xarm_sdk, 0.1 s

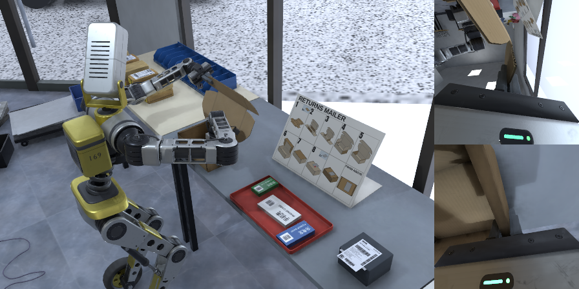R 407 -137 831, -7 0 -100, 0 -100 0, 13. L 561 113 1065, 0 -100 -1, 94 0 34, 2. Base. Camera -350 -1436 1948, 42 71 -57, 83 -55 -7
right.set_servo_cartesian([406.6, -137.3, 831.2, -179.8, 4.3, 0.0])
right.set_gripper_position(98)
left.set_servo_cartesian([560.9, 113.0, 1065.3, 91.8, 70.3, 1.9])
left.set_gripper_position(18)
base.move(0.0, 0.0, 0.0)

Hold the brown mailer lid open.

right.set_servo_cartesian([405.6, -137.4, 827.8, -179.9, 4.3, -0.1])
right.set_gripper_position(78)
left.set_servo_cartesian([553.0, 114.0, 1061.2, 90.4, 60.6, 0.1])
left.set_gripper_position(0)
